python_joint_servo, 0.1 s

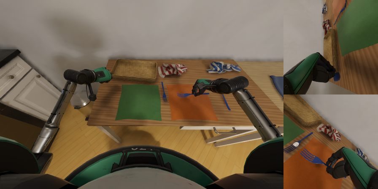R joints -8 44 4 122 34 -70 20, 431 -324 914, 0 0 -100, 100 0 0, 3, tips 15 36 124, 24 54 126, 6 56 125, -10 43 56, -22 42 51. L joints 8 29 -8 116 35 -64 -52, 513 224 938, 50 28 -82, -50 87 0, 0, tips 15 -40 125, 23 -48 125, 6 -52 125, -10 -43 58, -22 -41 53. Torso joints 328. Base. Head 0 52. Camera 96 0 1374, 58 0 -82, 0 -100 0
right.servo_j([-0.132, 0.773, 0.078, 2.128, 0.595, -1.228, 0.353])
right.gripper.move(0.003)
right.move_thumb(0.015, 0.036, 0.124)
right.move_index(0.024, 0.054, 0.126)
right.move_middle(0.006, 0.056, 0.125)
right.move_ring(-0.010, 0.043, 0.056)
right.move_little(-0.022, 0.042, 0.051)
left.servo_j([0.143, 0.507, -0.140, 2.020, 0.603, -1.121, -0.903])
left.gripper.move(0.000)
left.move_thumb(0.015, -0.040, 0.125)
left.move_index(0.023, -0.048, 0.125)
left.move_middle(0.006, -0.052, 0.125)
left.move_ring(-0.010, -0.043, 0.058)
left.move_little(-0.022, -0.041, 0.053)
torso.move(0.328)
base.move(0.000, 0.000, 0.000)
head.move(-0.001, 0.906)

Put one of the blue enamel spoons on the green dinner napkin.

right.servo_j([-0.132, 0.774, 0.080, 2.129, 0.597, -1.229, 0.353])
right.gripper.move(0.000)
right.move_thumb(0.016, 0.048, 0.121)
right.move_index(0.022, 0.048, 0.123)
right.move_middle(0.006, 0.051, 0.123)
right.move_ring(-0.011, 0.044, 0.055)
right.move_little(-0.021, 0.042, 0.051)
left.servo_j([0.138, 0.489, -0.156, 2.040, 0.542, -1.135, -0.862])
left.move_thumb(0.015, -0.048, 0.122)
left.move_index(0.023, -0.047, 0.124)
left.move_middle(0.006, -0.049, 0.123)
left.move_little(-0.021, -0.041, 0.052)
head.move(0.000, 0.905)
